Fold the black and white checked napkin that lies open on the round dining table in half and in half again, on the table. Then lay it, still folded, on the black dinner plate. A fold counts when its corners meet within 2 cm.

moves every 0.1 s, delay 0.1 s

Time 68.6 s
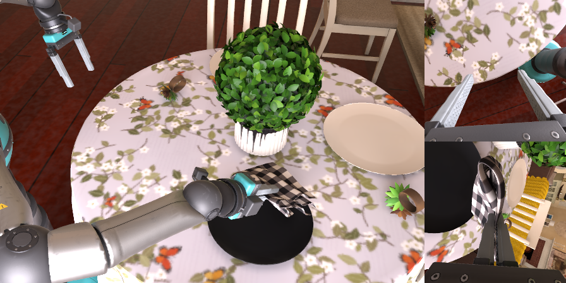C543 R534663381564556553544417536003e439615316 L405659483522597489456500410080e331611517

hold
L500500500
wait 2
R499502500
R497514498499500502500
R494527495498500503500
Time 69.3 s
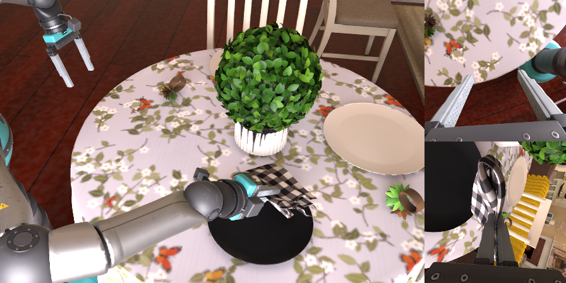C543 R533667380563558552545419537003e439615316 L405659483522597489456500410080e331611517

R493533494497500504500
R492534493497500504500
R491533493497500504500
R491532492497500503500
R491529492497500503500
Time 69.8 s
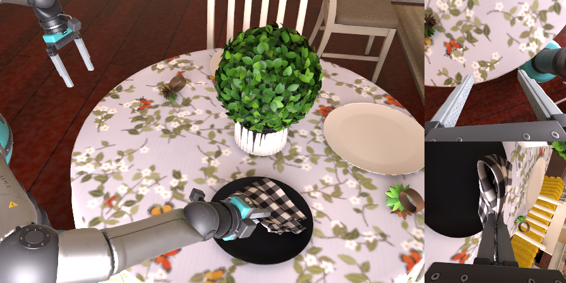C543 R529682377559564549550423541003e440616317 L405659483522597489456500410080e331611517

R492526493498500503500
R493524494498500503500
R494521494498500502500
R496513497
R498504499
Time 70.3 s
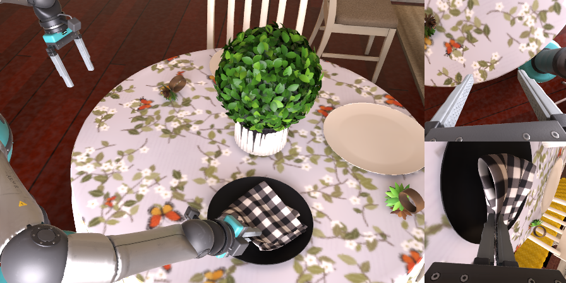C543 R525694374556568547552427544003e441618318 L405659483522597489456500410080e331611517

hold
hold
R500497499500500500540
R499495499500500500540
R498493498500500500540
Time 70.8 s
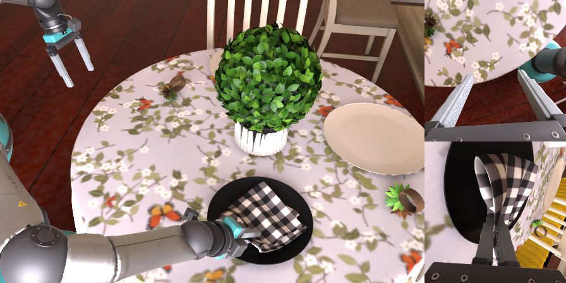C543 R525693374556568546553427544014e441617317 L405659483522597489456500410080e331611517

R496492497
R493489494
R490486492
R486483488
R483480486
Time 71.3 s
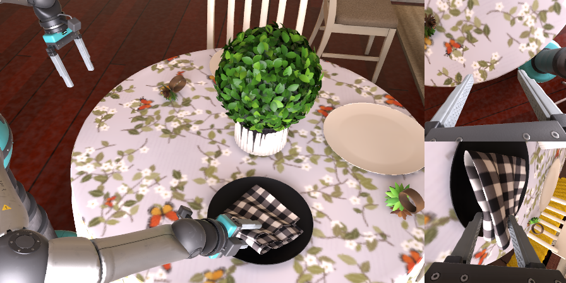C543 R519685369557568546553427544045e435614313 L405659483522597489456500410080e331611517

R484475487499500502500
R487470490497500504500
R490464493494500507500
R493459495492499509500
R496455496491499511500
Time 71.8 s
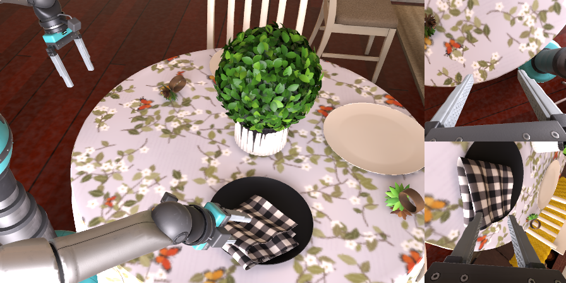C543 R514669365550576541559435549045e427609308 L405659483522597489456500410080e331611517

R497457497492500511500
R499472499495500507500
R500490500
R500500500499500500500
hold
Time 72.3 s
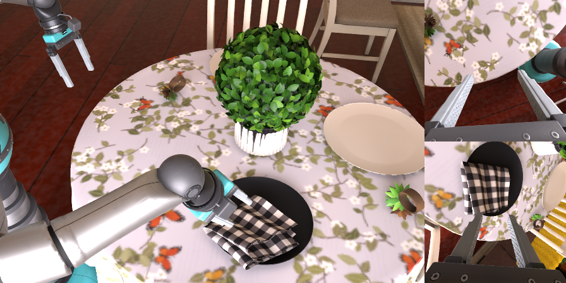C543 R513657364542584534565446554045e430609310 L405659483522597489456500410080e331611517

hold
hold
hold
R498504499503507503505
R496508498505513506500
R495510498505516507500
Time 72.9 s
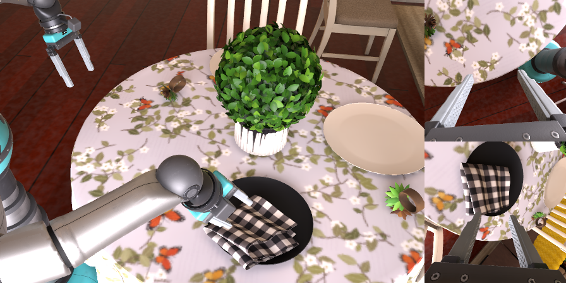C543 R512658364542585533572447545050e429609309 L405659483522597489456500410080e331611517

R495509498505516507500
R494509498506516507500
R494509498506516506500e496503497
R495510498505516506500
R495509498505516507500
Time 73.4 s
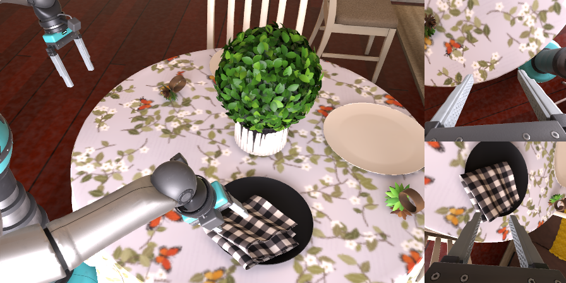C543 R509663363541586530587453516050e428610309 L405659483522597489456500410080e331611517

R494510497505516507500
R494509497506516507500
R495509498506516507500
R495510498505516507500
R494510498505516507500
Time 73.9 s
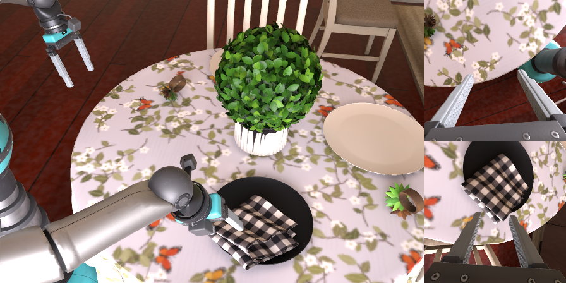C543 R506669361538589527592465484050e428609308 L405659483522597489456500410080e331611517

R494509498505516506500
R495509498506516506500
R495509498506515507500
R494509498505515507500
R494510499505516507500
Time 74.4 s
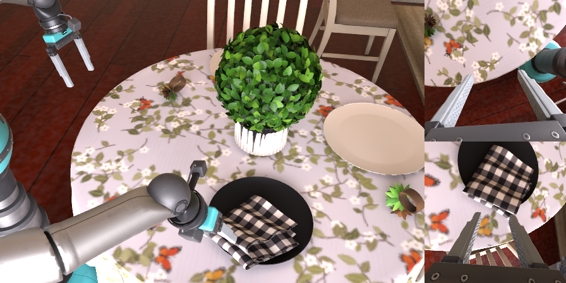C543 R503674360535590525586480452050e427609308 L405659483522597489456500410080e331611517

R494510499505516507500
R494510498506516507500
R494509498506516506500
R495510499505515506500
R498515501504512505500
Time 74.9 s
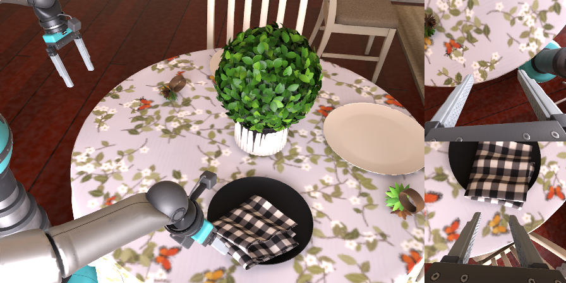C543 R500679359531592525571495430050e427608308 L405659483522597489456500410080e331611517

R501522503503510504500
R504529507502506503500
R507532510
R510528513500501500500
R510520514
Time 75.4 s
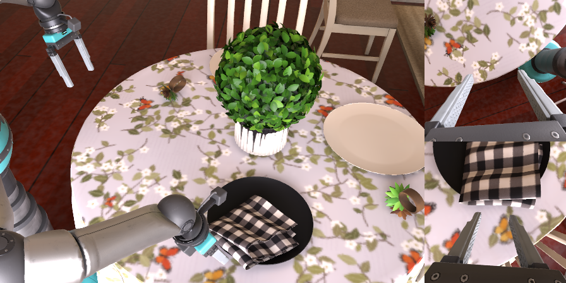C543 R504694364530592525564500423050e434612312 L405659483522597489456500410080e331611517

R511511515
R511506515
R511503515
R510503515
R510503515
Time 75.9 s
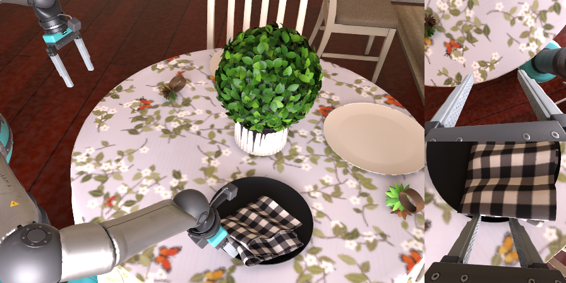C543 R509697372530592524564500423050e442617318 L405659483522597489456500410080e331611517

R509504514
R505503509
hold
hold
hold
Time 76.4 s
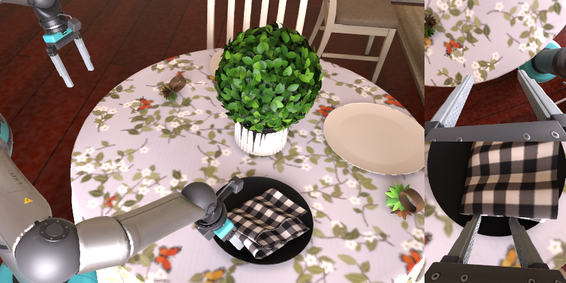C543 R511698375530592524564500423050e444618321 L405659483522597489456500410080e331611517

hold
hold
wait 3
R497490495500502500500
R493481491500505500500
R494479492501510500500
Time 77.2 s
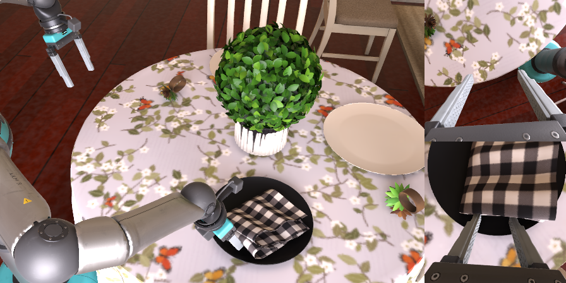C543 R510696374531592524562500421050e442617319 L405659483522597489456500410080e331611517

R497483495500513501500
R500486498500516501500
R500487498500518500500
R500487498500518501500
R500487498500518501500
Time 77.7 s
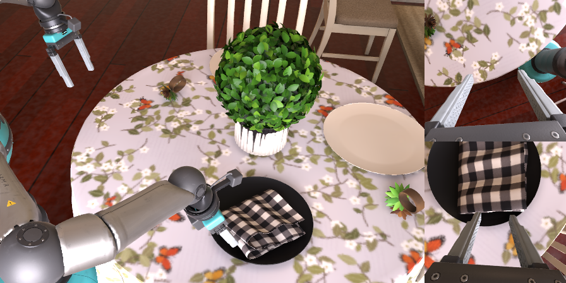C543 R509687372535592515538500408050e441615317 L405659483522597489456500410080e331611517

R500487498500518501500
R499487498500518501500
R499487499500518501500
R500488499500518500500
R501490499500518500500
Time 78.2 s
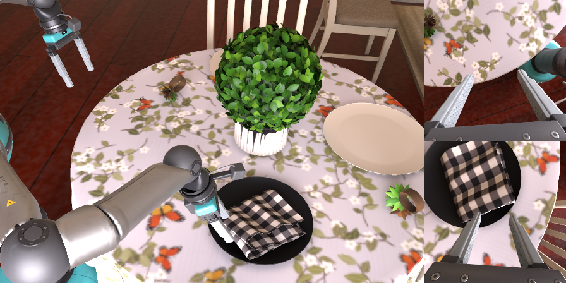C543 R509680371537593503505501400050e443615319 L405659483522597489456500410080e331611517

R503492500500519501500
R505495502500519501500
R507497503500518501500
R508499504500518501500e514503516
R509499504500518501500e515502518
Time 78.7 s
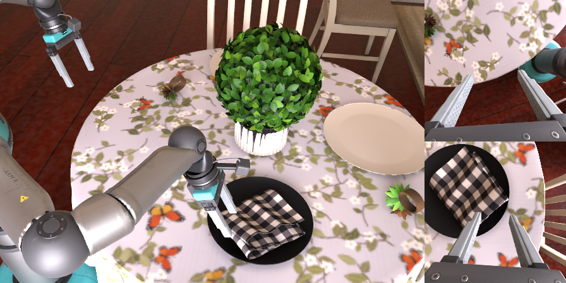C543 R511677372535593491472501404050e449617326 L405659483522597489456500410080e331611517

R508499504500518501500e514502518
R508500504500518501500
R508499505500518500500
R508499505500518500500
R508500504500518501500
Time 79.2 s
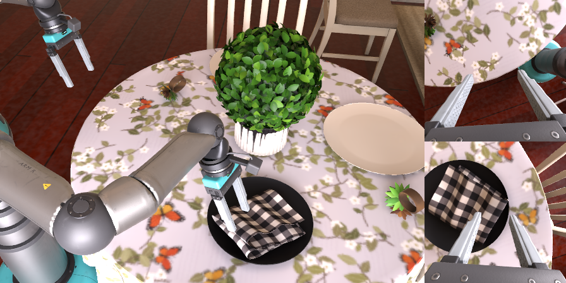C543 R515676374529594480441501419050e456619335 L405659483522597489456500410080e331611517

R508502503499516501500
R508507501499513500500
R507512498500509500500
R507519495500505500500
R507523493
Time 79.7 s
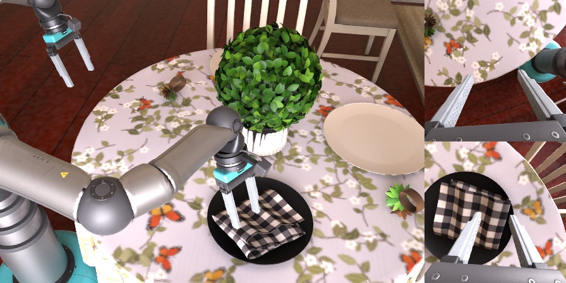C543 R519680374522594474423500436050e459621342 L405659483522597489456500410080e331611517

R507525492
R506523493
R504515496
R502505499
hold
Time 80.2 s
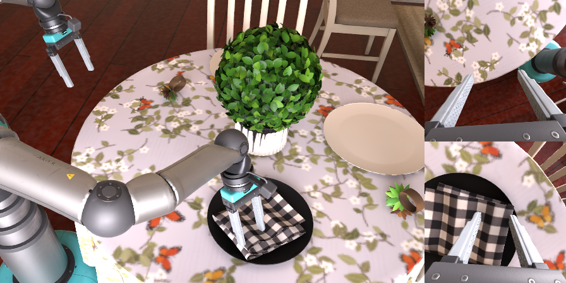C543 R522690371522594473423500436050e459624343 L405659483522597489456500410080e331611517

hold
R497495500505500494514
R493490500509500489500
R491489499510500488500
R494493501509500491500
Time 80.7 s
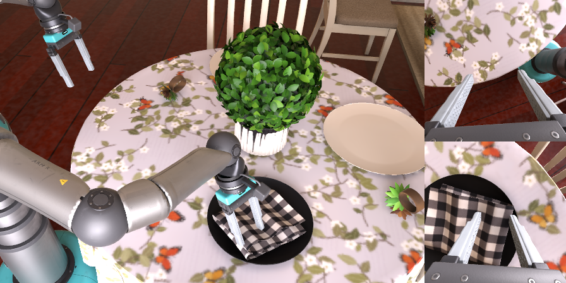C543 R520688371532593481424513436050e454622333 L405659482522597489456500410080e331611517

R498502499506500494500
R501508497504500496500
R504514497
R506515497
R504511498
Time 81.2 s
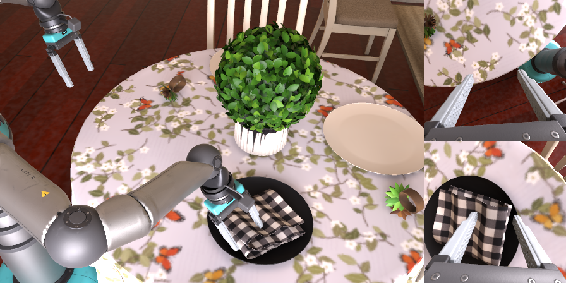C543 R521691370540591488426525438064e451622330 L405659483522597489456500410080e331611517

hold
hold
hold
R501497502500500500460
R503495504500500500460
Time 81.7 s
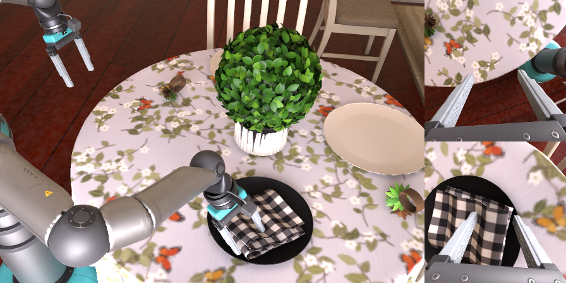C543 R521692370540591488426525438062e452622330 L405659483522597489456500410080e331611517

R504495506500500500460
R504495505500501500460
R504495505500500500490
R504496504500500500490
R504497504500500500490
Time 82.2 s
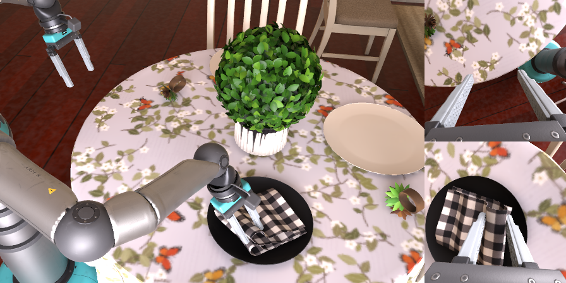C543 R524690373540591488425525438030e453623332 L405659483522597489456500410080e331611517

R503496504500500500490
R502497503500500500490
R501499501500500500490
R500500500500500500493
R500500500500500500495
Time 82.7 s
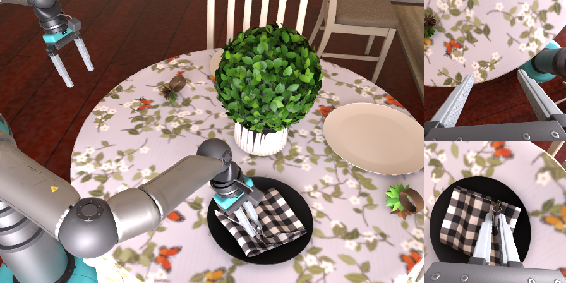C543 R524689374540591488425525438002e454623333 L405659483522597489456500410080e331611517

hold
hold
hold
R498501499500500500540
R497501497500500500540
R496501496500500500540
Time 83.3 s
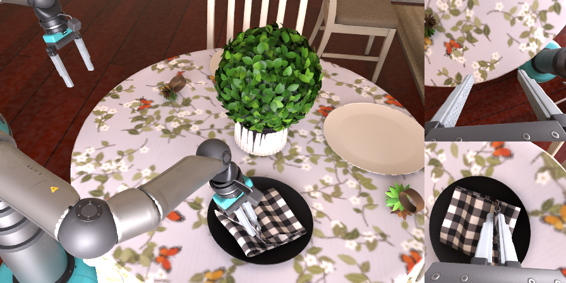C543 R524689373540591488425525438016e454623333 L405659483522597489456500410080e331611517

R495501496500500500540
R493500496500500500540
R493499495
R492495496
R490489497
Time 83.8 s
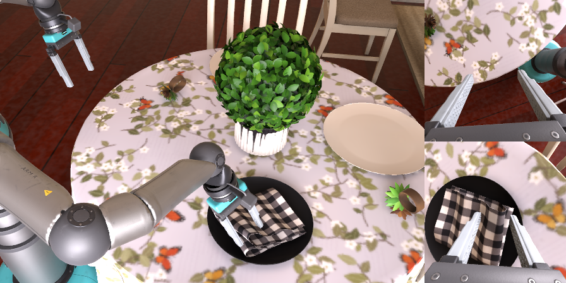C543 R520688371540591488425525438060e451621329 L405659483522597489456500410080e331611517

R488480500
R486473502
R486470503
R486472502
R492482502
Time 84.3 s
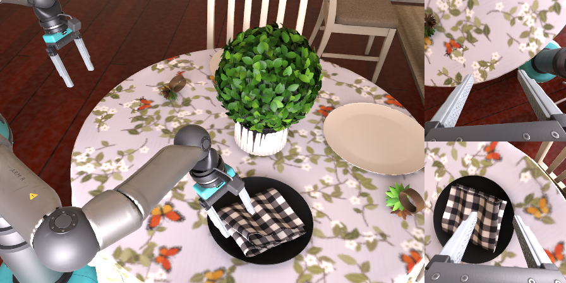C543 R513675372540591489425525438064e448618325 L405659483522597489456500410080e331611517

R497494501
hold
hold
R501509507498504502500
R501518514497507504500
R501523518497508505500e517508525
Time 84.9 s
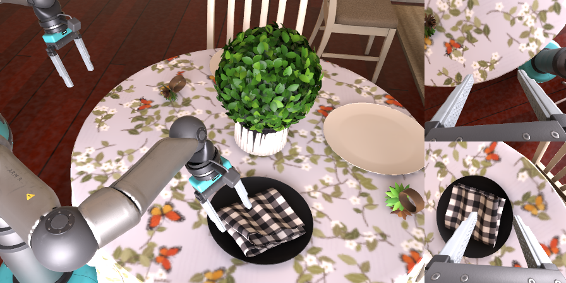C543 R513676374537592486423522441064e452619330 L405659483522597489456500410080e331611517

R501522515497509504500
R503520512497507503500
R503521508498505503500
R504520503499503502500
R505518499
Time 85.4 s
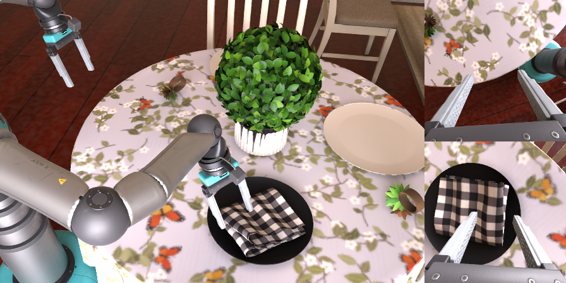C543 R514687380528593477414514450064e458624340 L405659483522597489456500410080e331611517

R505517496
R505517496
R503510498
hold
R500500500
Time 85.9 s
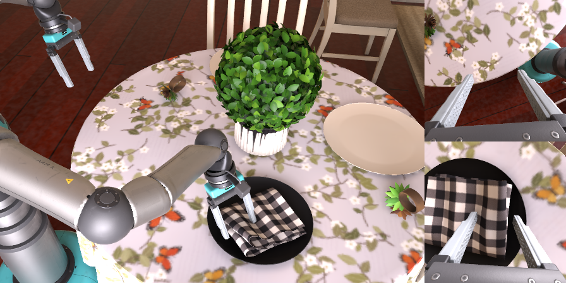C543 R516695379528593477414514450064e458626341 L405659483522597489456500410080e331611517

hold
R501500500500501500460
R501497501500501500460
R502494503500500500460
R503494504500500500460
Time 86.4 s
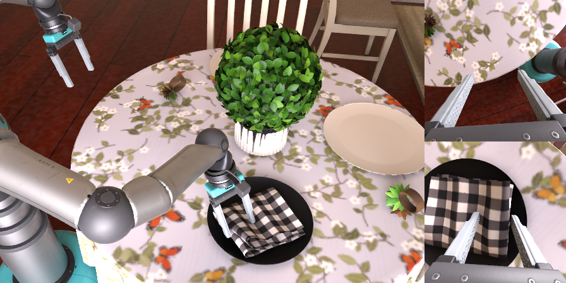C543 R517693380528593477414514451047e458626342 L405659483522597489456500410080e331611517

R504496504500500500490
R505497504500500500490
R505496504500500500490
R505496505500500500490
R505497504500500500490
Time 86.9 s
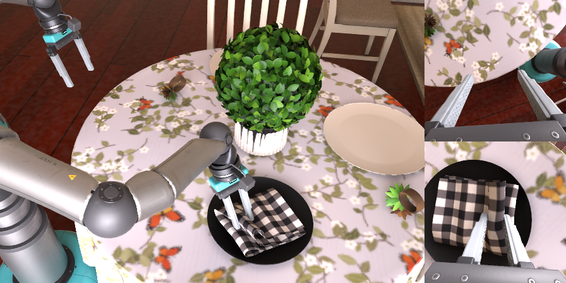C543 R519691382528593477414514451026e459626345 L405659483522597489456500410080e331611517

R503499502500500500490
R501500501500500500491
R500500500500500499492
hold
R500500499500500500495
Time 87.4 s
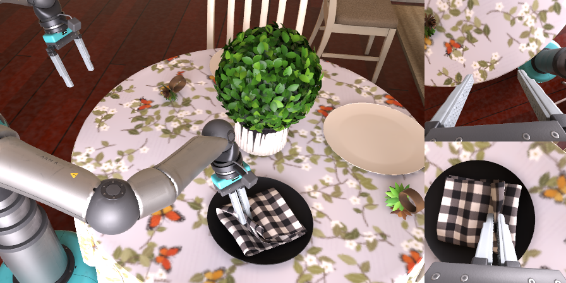C543 R520691382529593477414514451006e460626345 L405659483522597489456500410080e331611517

R500500500
hold
R500500500500500500540
R498500499500500500540
R496500498500500500540
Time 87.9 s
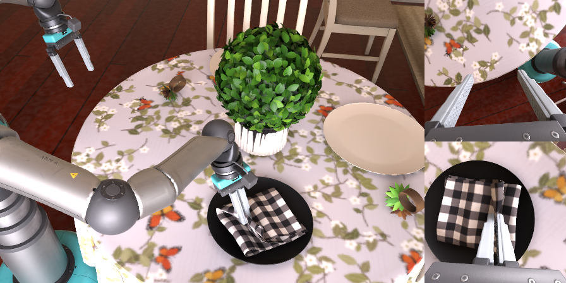C543 R520691382528593477414514451012e460626345 L405659483522597489456500410080e331611517

R494500497500500500540
R493500496500500500540
R491497496500500500534
R490493498
R490485501
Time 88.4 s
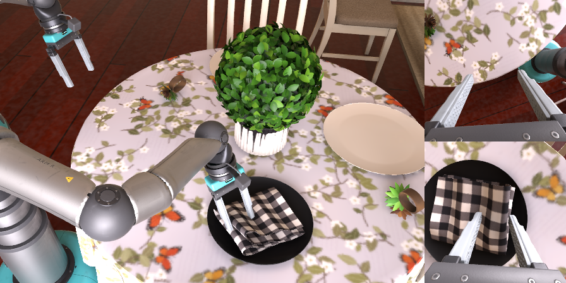C543 R515689381529593477414514451062e458625341 L405659483522597489456500410080e331611517

R489477503
R486470504
R483466504
R477465502
R471464500
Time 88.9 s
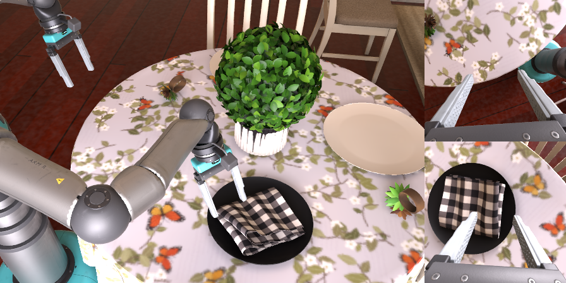C543 R507674383529593477414515451064e457620337 L405659483522597489456500410080e331611517

R467464497
R469467497
R481481498
R493494499499500501500
hold
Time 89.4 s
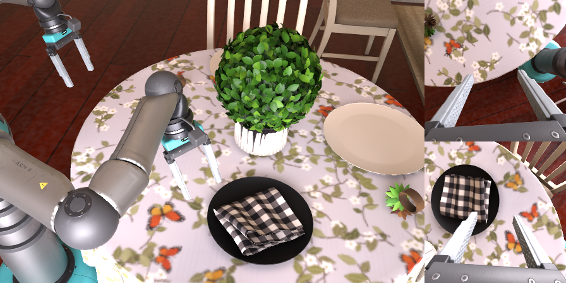C543 R495661382529593477414514451064e454616333 L405659483522597489456500410080e331611517

hold
hold
hold
hold
hold
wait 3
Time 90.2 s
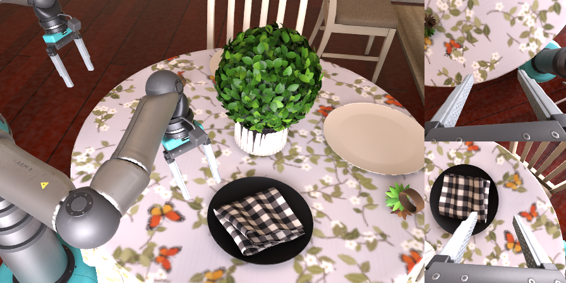C543 R495661382528593477414514451064e455616334 L405659483522597489456500410080e331611517

hold
hold
hold
hold
hold
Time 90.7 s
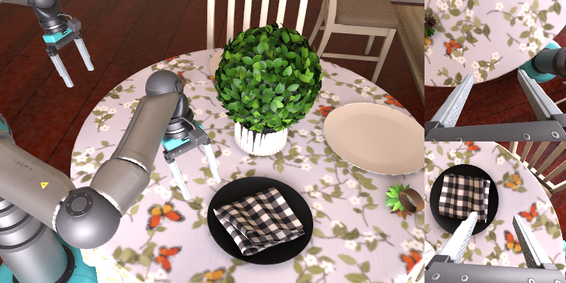C543 R495661382528593477414514451064e455616334 L405659483522597489456500410080e331611517

hold
hold
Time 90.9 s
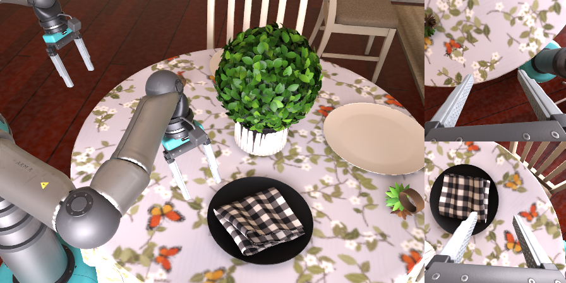C543 R495661382528593477414514451064e455616334 L405659483522597489456500410080e331611517

hold
hold
hold
hold
hold
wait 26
done
